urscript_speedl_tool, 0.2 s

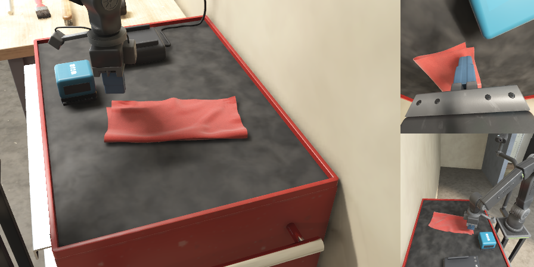R -170 482 749, 0 100 0, -2 0 100, 0. Camera 1493, 0 63 78, 100 1 0

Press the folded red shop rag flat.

speedl(in_tool([0.000, 0.000, -0.069, 0.00, 0.00, 0.00]), a=5)
rq_move(254)
